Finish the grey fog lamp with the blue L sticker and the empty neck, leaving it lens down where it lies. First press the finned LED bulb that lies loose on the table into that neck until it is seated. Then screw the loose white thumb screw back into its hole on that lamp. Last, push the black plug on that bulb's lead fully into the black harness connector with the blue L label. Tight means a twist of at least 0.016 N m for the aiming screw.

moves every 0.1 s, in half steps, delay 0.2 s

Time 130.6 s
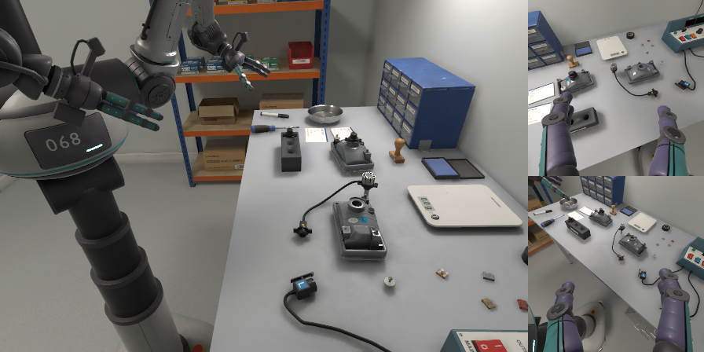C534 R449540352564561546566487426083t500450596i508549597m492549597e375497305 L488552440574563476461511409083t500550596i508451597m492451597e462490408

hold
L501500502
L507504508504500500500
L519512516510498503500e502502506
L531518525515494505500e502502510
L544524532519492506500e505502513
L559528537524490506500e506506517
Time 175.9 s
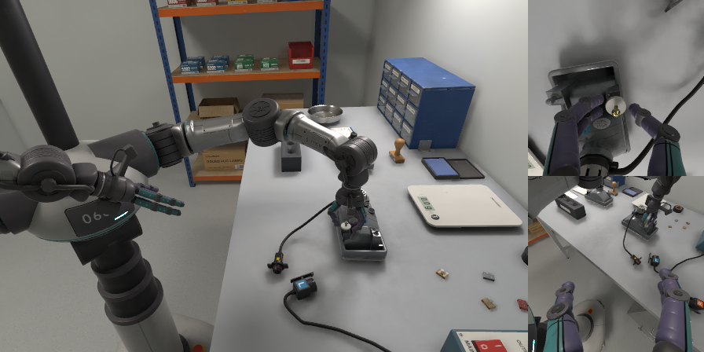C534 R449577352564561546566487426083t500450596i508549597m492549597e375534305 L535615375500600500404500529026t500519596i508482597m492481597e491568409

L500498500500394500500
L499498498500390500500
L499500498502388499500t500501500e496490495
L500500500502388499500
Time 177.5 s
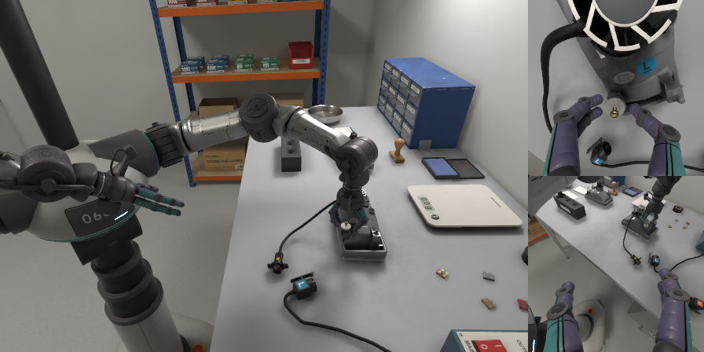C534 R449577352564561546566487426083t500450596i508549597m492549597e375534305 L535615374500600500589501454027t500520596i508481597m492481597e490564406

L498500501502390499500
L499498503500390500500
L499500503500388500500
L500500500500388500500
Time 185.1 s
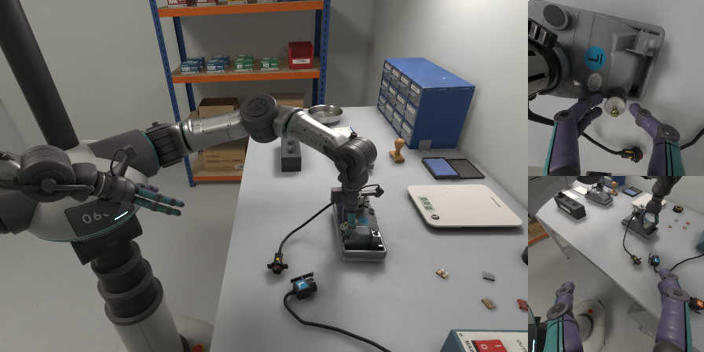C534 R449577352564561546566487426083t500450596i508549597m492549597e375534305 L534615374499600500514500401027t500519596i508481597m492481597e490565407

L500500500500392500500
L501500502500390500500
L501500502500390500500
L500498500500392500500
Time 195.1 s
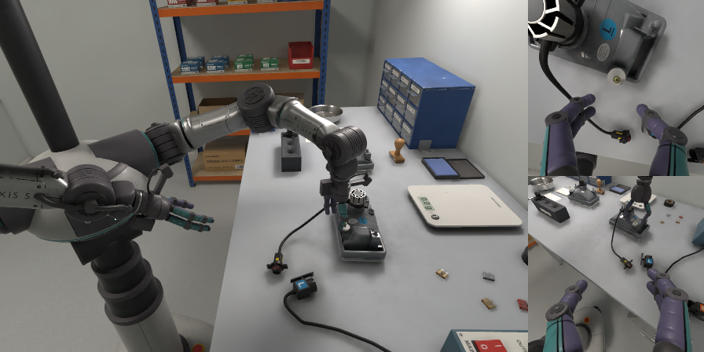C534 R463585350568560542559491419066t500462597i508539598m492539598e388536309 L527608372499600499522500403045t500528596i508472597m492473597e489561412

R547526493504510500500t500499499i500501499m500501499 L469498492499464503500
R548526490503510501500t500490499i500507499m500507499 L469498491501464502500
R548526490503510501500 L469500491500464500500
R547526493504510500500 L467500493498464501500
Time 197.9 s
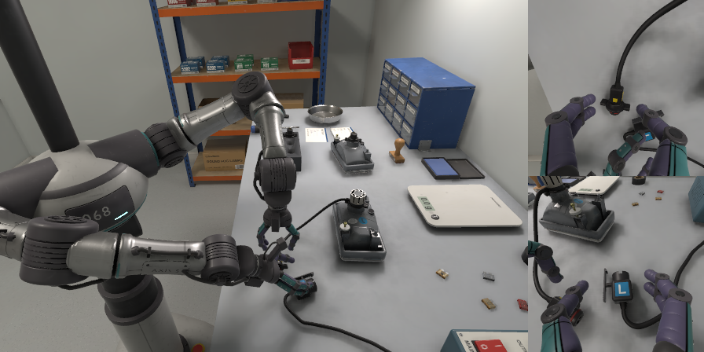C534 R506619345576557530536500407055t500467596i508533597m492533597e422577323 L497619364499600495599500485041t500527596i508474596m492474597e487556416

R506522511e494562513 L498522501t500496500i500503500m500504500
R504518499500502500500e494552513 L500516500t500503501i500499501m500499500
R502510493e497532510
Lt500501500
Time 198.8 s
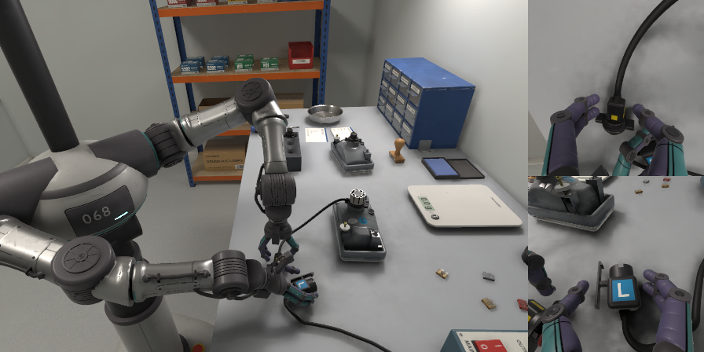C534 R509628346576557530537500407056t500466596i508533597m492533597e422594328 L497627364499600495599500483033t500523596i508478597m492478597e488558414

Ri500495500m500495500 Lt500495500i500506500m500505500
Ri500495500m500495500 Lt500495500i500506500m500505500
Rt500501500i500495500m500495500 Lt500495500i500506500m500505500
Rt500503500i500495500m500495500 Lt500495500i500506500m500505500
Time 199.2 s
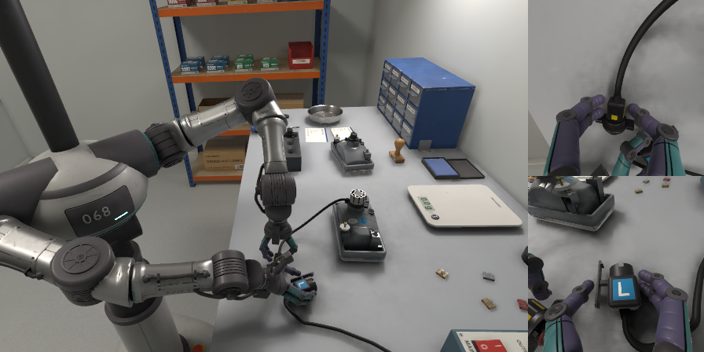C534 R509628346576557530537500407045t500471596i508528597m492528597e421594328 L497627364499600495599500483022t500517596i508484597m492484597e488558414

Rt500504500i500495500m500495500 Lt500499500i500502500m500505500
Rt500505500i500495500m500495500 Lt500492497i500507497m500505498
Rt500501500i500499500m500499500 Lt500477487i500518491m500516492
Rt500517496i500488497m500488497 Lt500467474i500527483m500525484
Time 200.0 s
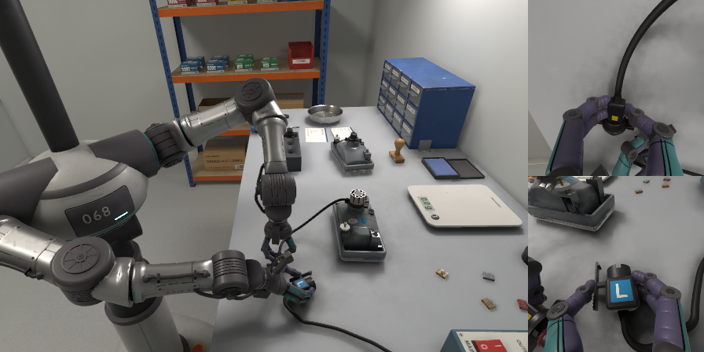C534 R509628346576557530537500407035t500475596i508521597m492522597e421594328 L497627364499600495599500483011t500512595i508489597m492489596e488558414

Rm500466483
Rt500535480i500470486m500468485
Rt500529487i500475490m500473490
R499498498t500528488i500476491m500474490 L500498500500502500500
R497494497 L504494499501510502500
R492490497498500501500 L510490498500520504500
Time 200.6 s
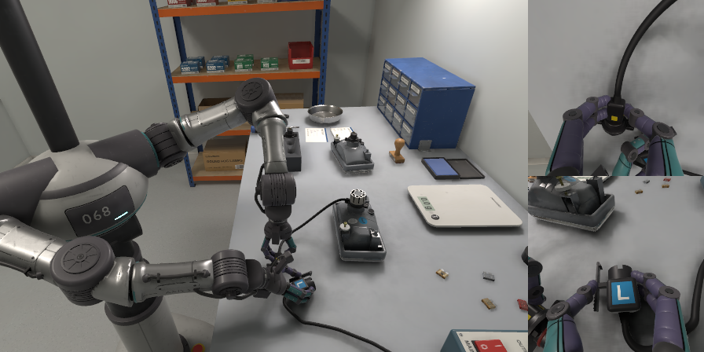C534 R509628346576557530537500407033t500477595i508520597m492522597e421594328 L497627364499600495599500483011t500511595i508489597m492489596e488558414

R487488494 L517488500500526504500
R485486493497500499500 L522488500500528504500
R485488493 L522490500500528504500
R483492494498500501500t500530486i500475490m500472489 L522494500500528504500
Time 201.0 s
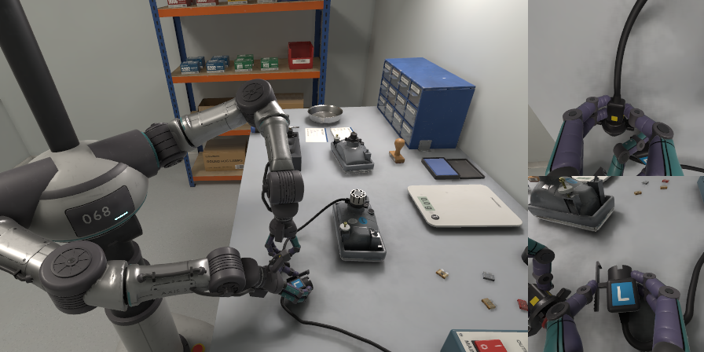C534 R507626345576558530537499407033t500476595i508520597m492522597e420592324 L500625363495600495595503469011t500511595i508489597m492489596e488559414

R483496494t500533483i500472488m500470487 L521498499499528503500
R482498492498502501500t500536479i500469485m500467484 L520500497499528503500
R485500493t500537478i500468484m500466483 L521500494500528504500
R485500495498500501500m500465482 L527500492500528504500
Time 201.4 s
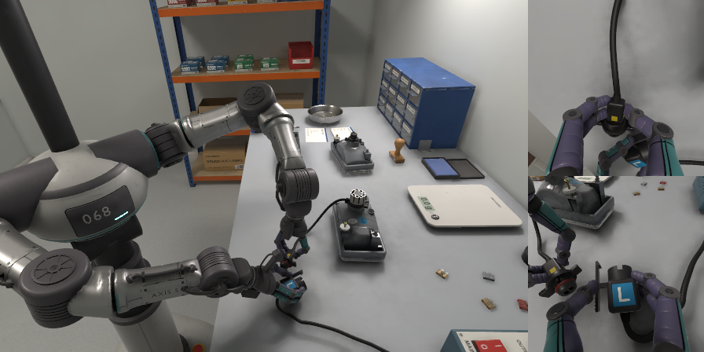C534 R503625344576558529537498407033t500477595i508520597m492522597e418590318 L504624363492600496586505450011t500511595i508489597m492489596e489561413

Rt500536478 L530500489501528502500
R496498500 L532498488501528502500
R498498501500502500500 L529498480501528504500
L524500474503528503500
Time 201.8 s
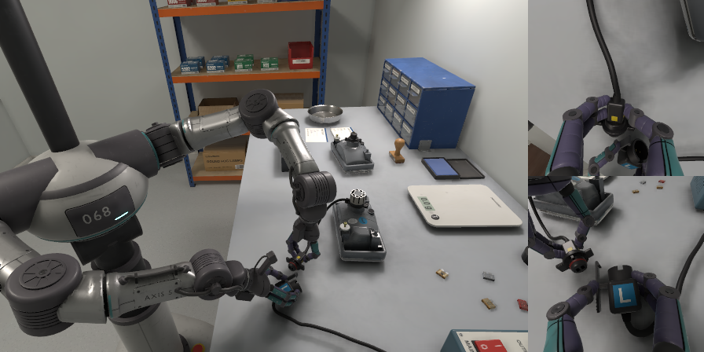C534 R501625343576559528537496407033t500477595i508520596m492522597e417589314 L510624361488599498574508433011t500511595i508489597m492489596e490563409

L520500467503528501500
R498498501 L517498466501528502500
L514498465501528504500t500469474i500530479
L513498465503528503500
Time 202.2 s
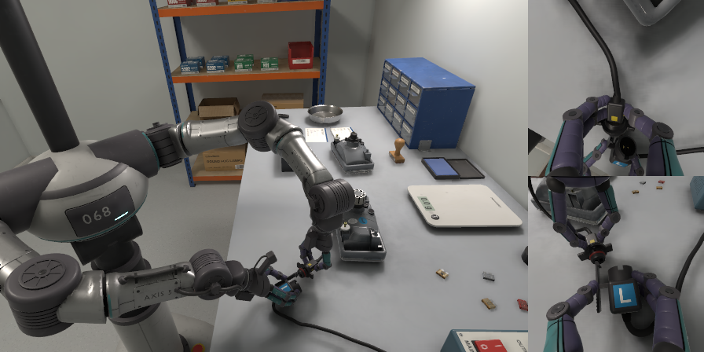C534 R501625343576558528537496407033t500478595i508520596m492522597e417588314 L515624355486599503559511420011t500511595i508489597m492489596e490566399

L510500470501528504500
L507500478501526502500
L504498488500516500500
hold
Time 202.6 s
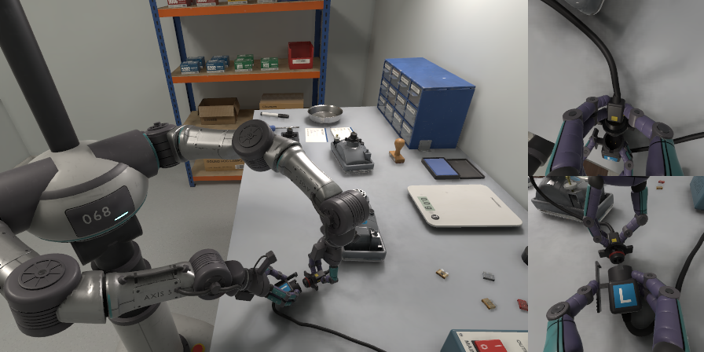C534 R501625343576558528537496407033t500478595i508520596m492523597e417588314 L518624349484598507543513411011t500511595i508489597m492489596e488571387

hold
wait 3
Rt500535480m500464481 L499498503
hold
hold
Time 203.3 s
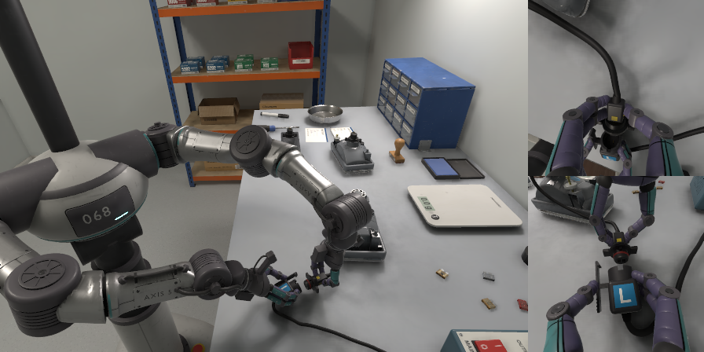C534 R501625343576558528537496407033t500478595i508520596m492522597e417588314 L518624347484598508537513408011t500511595i508489597m492489596e487573384

L498498501
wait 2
R501498502499502503500 L498496501504500499500
R503498501498504505500 L496496501505500496500
R503498503497506508500 L496494501506500493500
R505496507497506508500 L496494501505502492500
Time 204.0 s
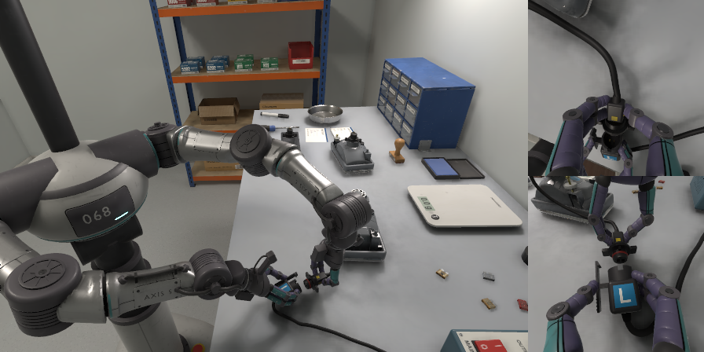C534 R501625343576559528537496407033t500478595i508520596m492522597e417588314 L518624348484598509537514408011t500511595i508489597m492489596e487573384

R507498506498504507500 L496496501503502492500
R508498505500504506500 L497496503504500494500t500469475m500528481
R506500504500504504500
R501498504
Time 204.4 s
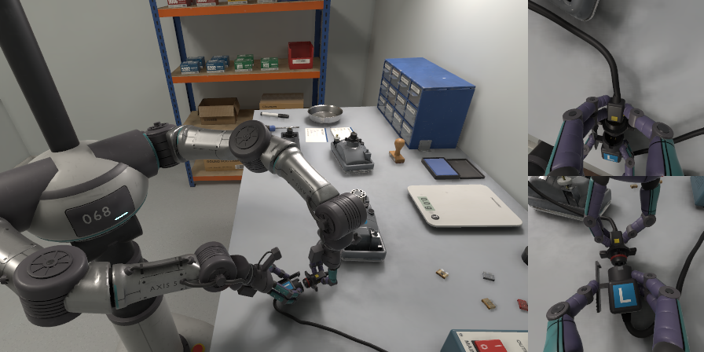C534 R503625343574563525535496406033t500477595i508520596m492522597e418587317 L518623348490599512538515409011t500511595i508489597m492489596e487570385

hold
hold
R501500502 L497500499
R503500501 L497500497
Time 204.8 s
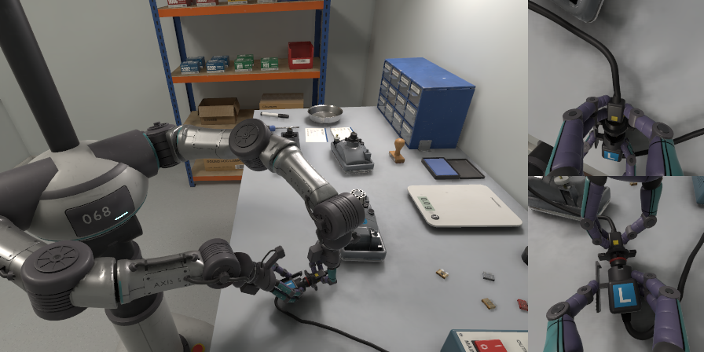C534 R503625344573564524534496406033t500477595i508520597m492522597e419587319 L518623348491599513538516409011t500511595i508489597m492489596e487570385

R503498503
R503498503 L496498500
R503498503 L496498500
R505498502 L496498500
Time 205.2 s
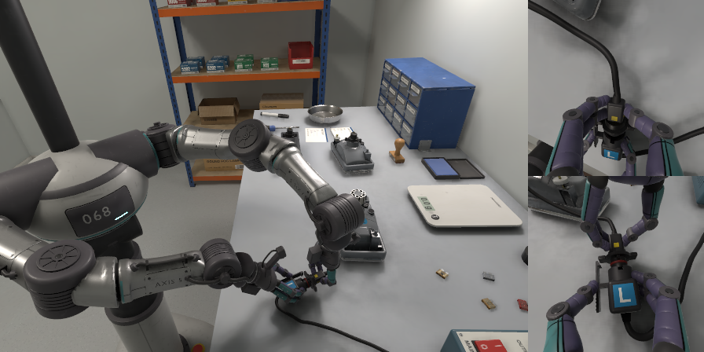C534 R504625344573564523534496406033t500477595i508520596m492522597e420587320 L517623348491599513538516409011t500511595i508489597m492489596e487570384

R505498502 L496500500
R505498502 L496500500
R505498502 L495500498
R505498502 L495500498
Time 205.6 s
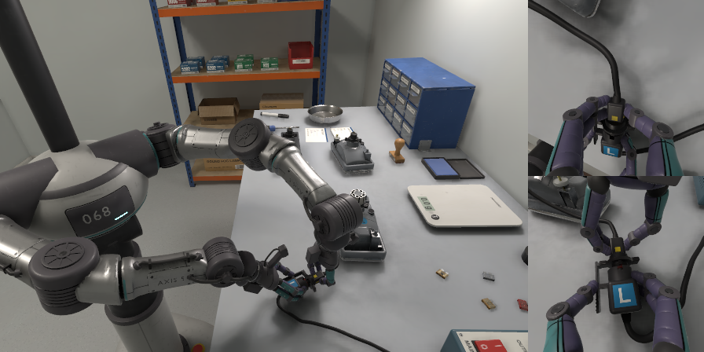C534 R505625344573564524534496406033t500477595i508520596m492522597e420588321 L517623347491599513538516409011t500511595i508489597m492489596e487570385

R503498503 L493500498
R503498503
L493498498
Rm500465480
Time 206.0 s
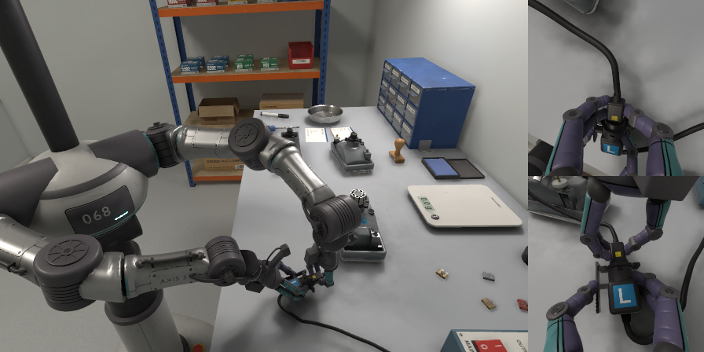C534 R506625345573565523534496406032t500477595i508520596m492522597e421588323 L516623347491599513538516409011t500511595i508489597m492489596e487569385

hold
hold
L497500499
L503500501
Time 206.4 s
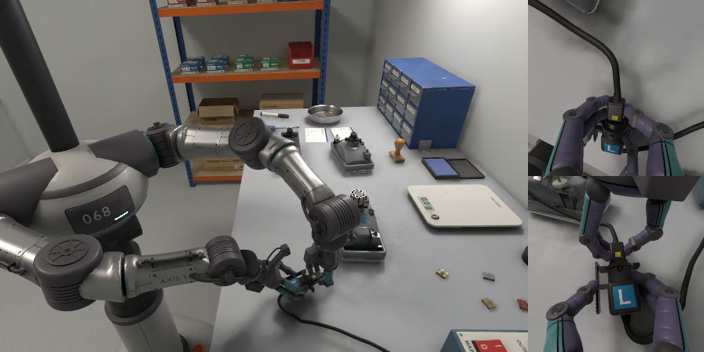C534 R506625345573565523534496406032t500477595i508520596m492522597e421588323 L516623347491599513538516409011t500511595i508489597m492489596e487569385

L505498502
L505498502
hold
hold
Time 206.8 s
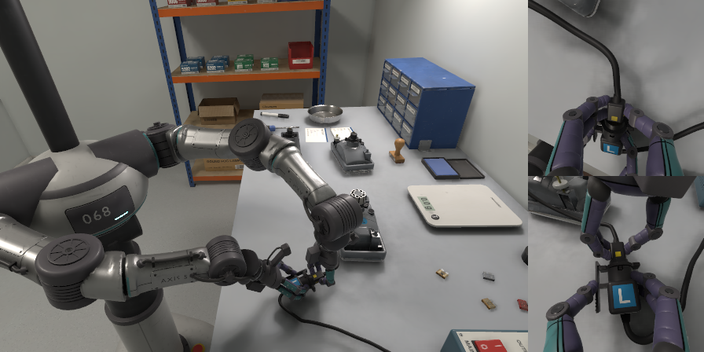C534 R506625345573564524534496406032t500477595i508520596m492522597e421588323 L517623347491599513538516409011t500511595i508489597m492489596e487570385

hold
R500502500 Lt500469476i500530478
R500504500499502503500 L497500499
R500506500498502505500 L497506499499500503500
R498506501498500505500 L497510499498500505500
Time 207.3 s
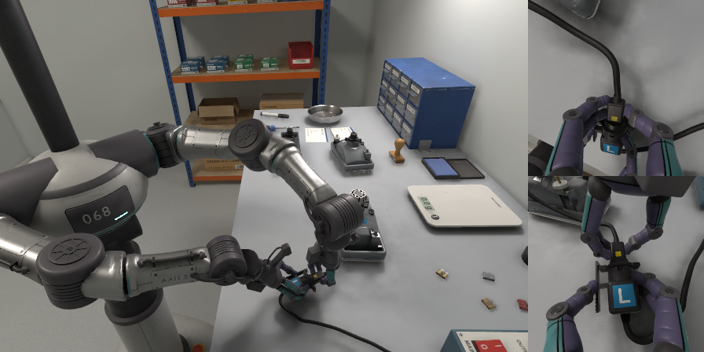C534 R506625345573564524534496406032t500477595i508520596m492522597e421588324 L517623348491599513538516409011t500511595i508489597m492489596e487570384

R498508501498500505500 L498510501498500505500
R500508500498500505500 L498510501498500505500
R501506502 L500508500498500505500
R500504500499502503500 L499506498
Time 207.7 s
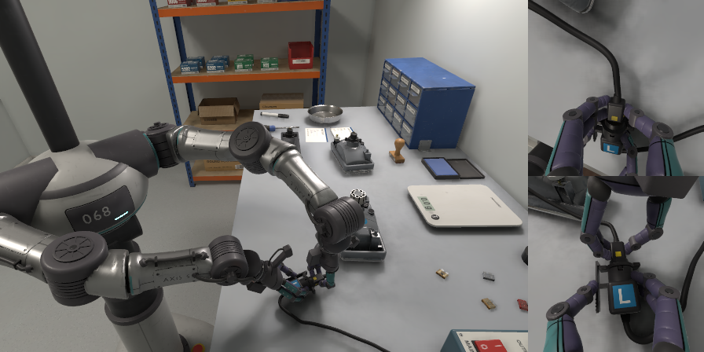C534 R506626345571567523534496406032t500477595i508520596m492522597e422588325 L517625347488599512538516409011t500511595i508489597m492489596e487571384

R500502500499502503500
hold
L498500501
hold
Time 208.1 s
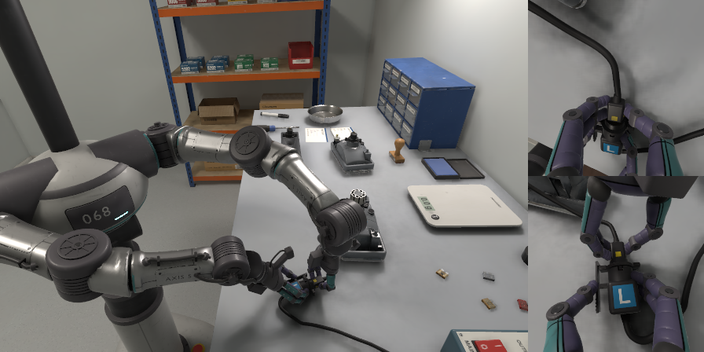C534 R506627345569569522534496406032t500477595i508520596m492522597e422589327 L517627347486598511537516409011t500511595i508489597m492489596e487573383

hold
Rt500529488i500475490m500471487 Lt500475484i500525485m500523487
Rt500511498i500491498m500489497 Lt500490496i500509496m500509497
Rt500499500i500500501m500500501 Lt500501500i500500501m500500501
R500500500500500500500i500501500m500501500 Li500499500m500499500
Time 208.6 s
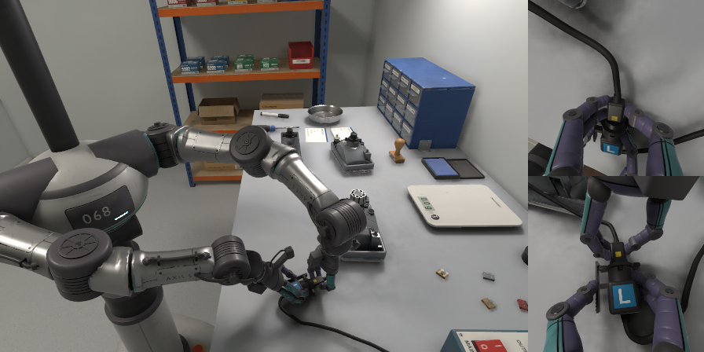C534 R506627345569569522534496406033t500477595i508520596m492522597e422589327 L517627347486598511537516409011t500512595i508489597m492489596e487573384

Rt500499500
Ri500500499m500499499 Lt500501500i500500499m500500499
Rt500497500i500501499m500501499 Lt500503500i500499499m500498499
Rt500493500i500507499m500505499 Lt500508500i500494499m500494499
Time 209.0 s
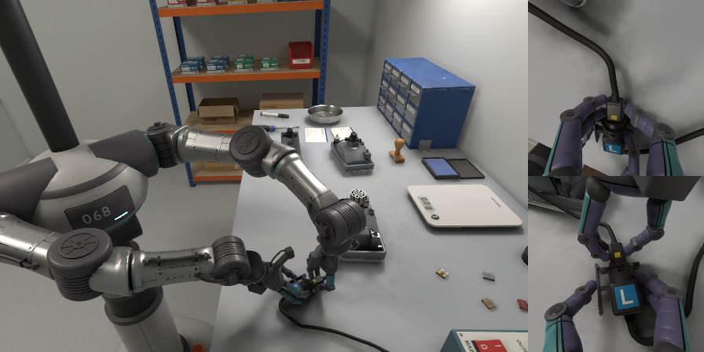C534 R506627345569569522534496406037t500475595i508523597m492525597e422589328 L516627347486598511537516409016t500513595i508486598m492486597e487573384

R498498501t500490501i500512500m500510500 Lt500511501i500489499m500489500
Rt500491501i500514500m500511500 Lt500510501i500488499m500488500
Ri500508501m500507500 Li500493500m500490500
Ri500503500m500502500 Li500498500m500493500
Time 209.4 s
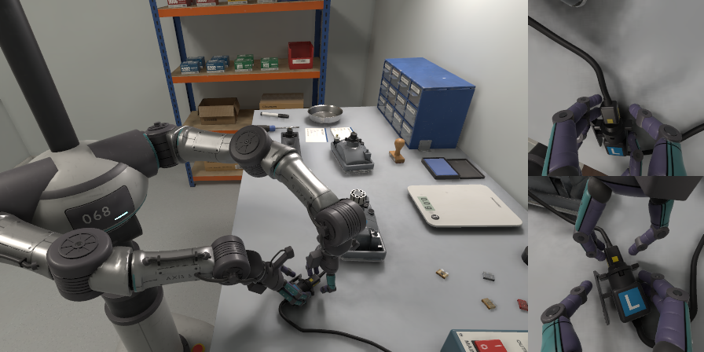C534 R506627345569569522534496406052t500468596i508531596m492532597e422589327 L517627347486598511537516409032t500521596i508478597m492478596e487573384

R500498500m500499500 L500496500t500502500i500500501
R497492499t500496500i500502500m500502500 L500484500t500505500i500497500m500497500
R495484498t500493500i500506500m500506500 L500470500498500501500t500508500i500492500m500496500
R492474497t500490500i500509500m500509500 L499452503497500497500t500509500i500490499m500495500
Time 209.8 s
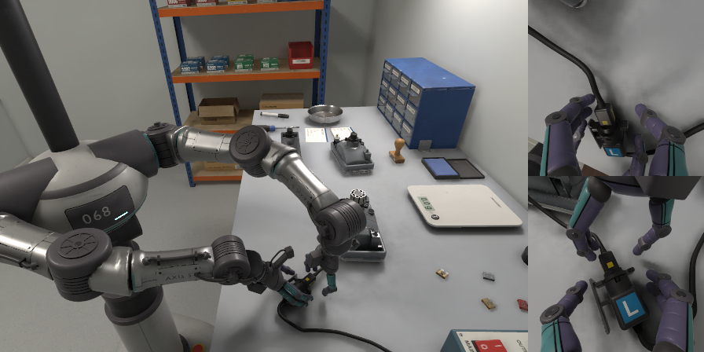C534 R506627345569569522534496406061t500464596i508536597m492536597e422589327 L517626347486598511537516409043t500526596i508473597m492470596e487573384

R490468495 L500440504495500491500i500493500
R485464495e491482469 L502442510489502483500i500497500
R485462493t500499500 L504450511483502477500
R479458491 L503456514479502472500
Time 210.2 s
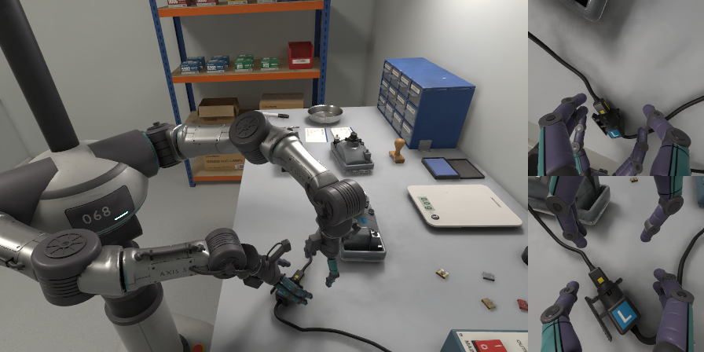C534 R504622344569569522534495406079t500454596i508544597m492545597e421585323 L517616348490599508538511408059t500535596i508464597m492465597e487567387

R475454490 L501460515480504471500
R472450489 L501460513480504471500
R472450487 L502460512480504471500
R472450487 L503462514479502472500
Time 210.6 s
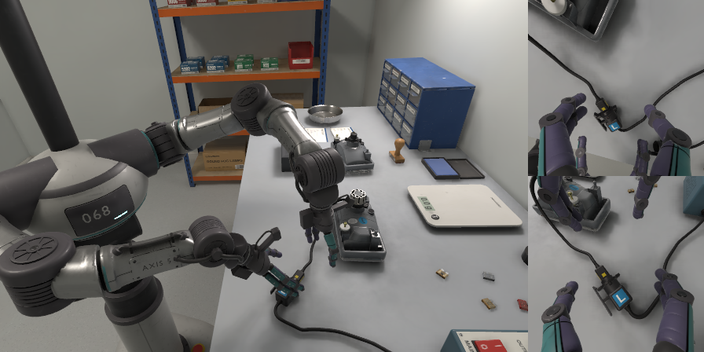C534 R500614343569569522534496406080t500454596i508545597m492545597e418580316 L518608350508600495536493407060t500536596i508464597m492465597e488557400

R472452489 L503464514481502473500
R477462491 L502470510485502478500
R485474493e486488486 L502478506490502485500
R492486497e493500492 L501488504495502493500
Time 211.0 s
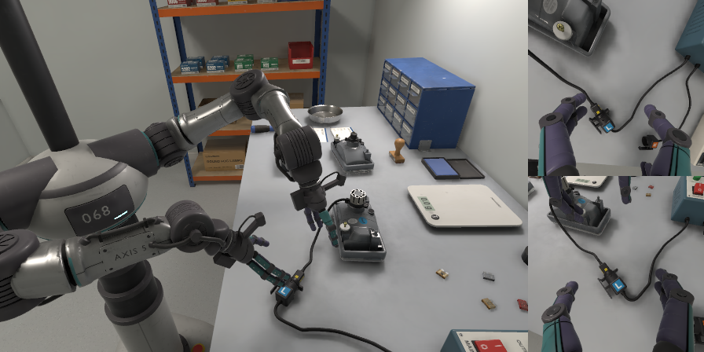C534 R494602340569569522534495406080t500454596i508545597m492545597e414572309 L519599353530593479530470409060t500536596i508464597m492465597e486553412

R497494499
hold
hold
hold
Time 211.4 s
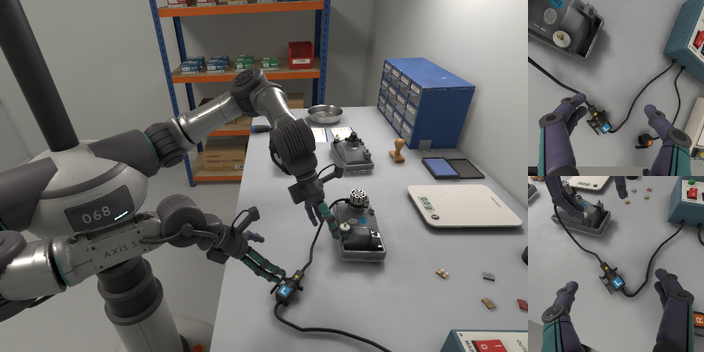C534 R493600339569569522534496406080t500454596i508545597m492545597e412571307 L519597354534591476527466410060t500536596i508464597m492465597e485553416

hold
L495506498500492504500t500495500i500503500m500504500
L489514498502484510500t500493500i500507500m500508500
L484520497505478518500t500493500i500510500m500511500
L481524496504474522500t500492500i500510500m500506500
L479528495505470524500i500505500m500505500
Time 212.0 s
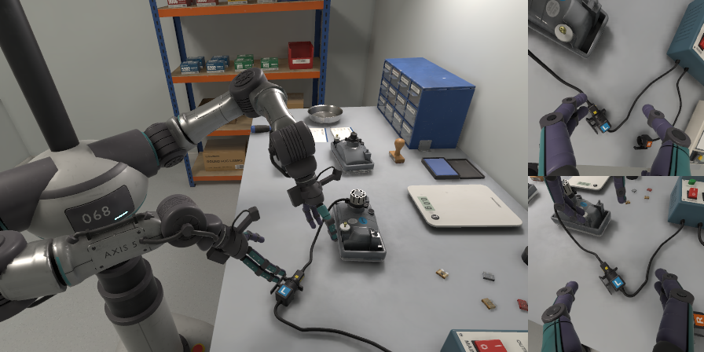C534 R493600339569569522534496406080t500454596i508545597m492545597e412571307 L518598353532592478533467412054t500532596i508467597m492468597e486553415

L477528496505470526500t500501500i500501500m500501500
L478528498507470525500t500495499i500508499m500510499
L480528497507470523500t500499500i500501500m500501500
L480528497505470524500t500491498i500506499m500506499
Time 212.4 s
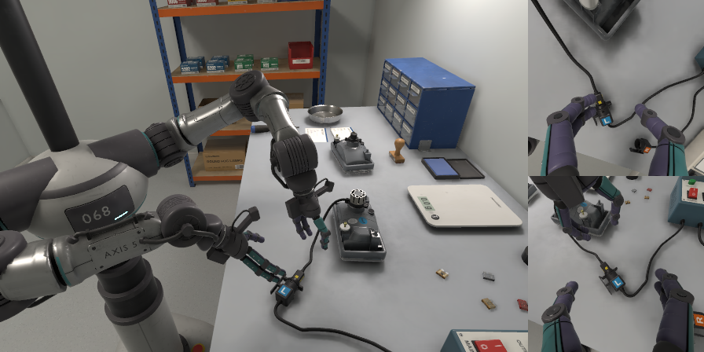C534 R493600339569569522534496406080t500454596i508545597m492545597e412571307 L514603353522597486553476419039t500525596i508475597m492475597e486553410

L479530495505470524500t500499500i500499500m500498500
L481538496504474522500t500501500i500499500
L485544499504480516500m500497501
L491538499501490508500
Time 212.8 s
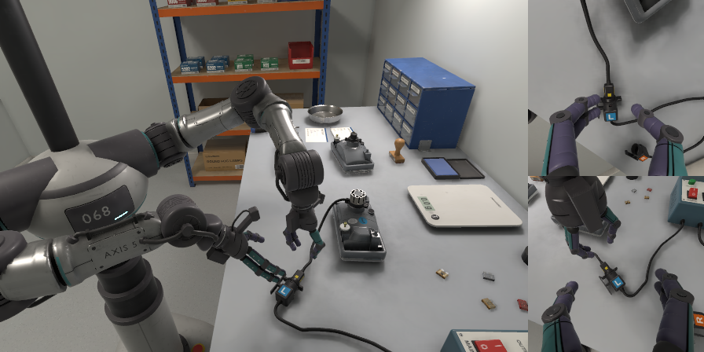C534 R493600339569569522534496406080t500454596i508545597m492545597e412571307 L509610352504600494575493434030t500521595i508479596m492480596e487556405

L496528500
L498516501
L500504500500500500500
hold
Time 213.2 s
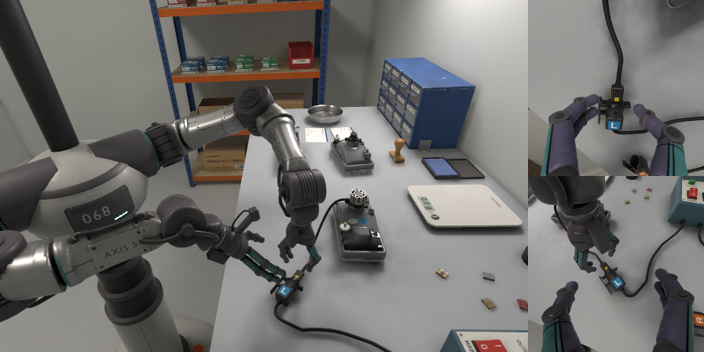C534 R493600339569569522534496406080t500454596i508545597m492545597e412571307 L507618352497600495581500441035t500524596i508477596m492477597e488559403

hold
L500506500t500498500i500501500m500502500
L500514500t500497500i500502500
L500520500t500489498i500508499m500509499
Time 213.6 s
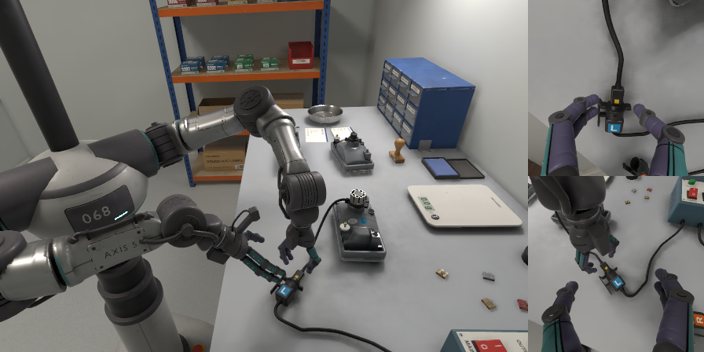C534 R493600339569569522534496406080t500454596i508545597m492545597e412571307 L507619352497600495581500441036t500524596i508477596m492476597e489559403

L500522500t500499500i500501500m500501500
L500524500t500499500i500501500m500501500
L500522500t500502501i500500501m500499500
L500516500m500501500
